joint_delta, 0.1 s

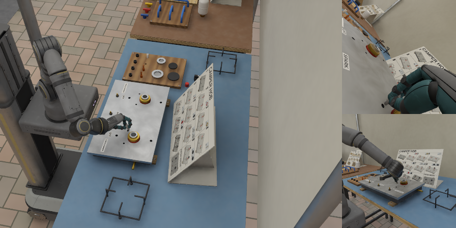R joints 40 9 -9 121 70 75 -133, 404 -124 74, 37 27 -89, 62 64 45, 0, tips 14 36 102, 19 40 104, 5 52 107. Torso joints 461. Base. Camera 713 -1008 1229, -9 65 -76, 98 17 3

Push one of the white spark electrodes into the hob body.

R487492503483462480555500t501503499i500501500m500490496
